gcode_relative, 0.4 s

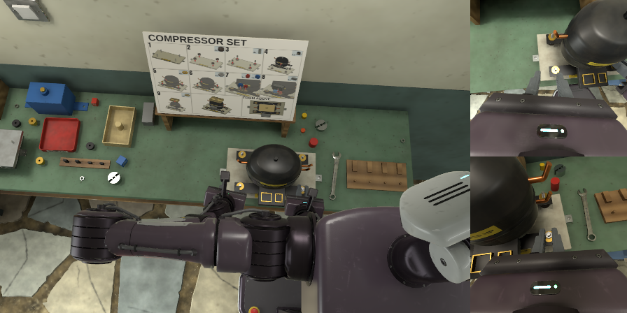R 318 76 59, 74 -6 -67, -8 -100 1, 12. L 291 306 129, 56 -10 -82, -17 -98 1, 32. Base. Camera -15 275 1339, 32 2 -95, 5 -100 0

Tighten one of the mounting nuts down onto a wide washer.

T1 G91 G1 X0.5 Y0.0 Z-0.1 A-0.1 B0.0 C-2.7 S9.9
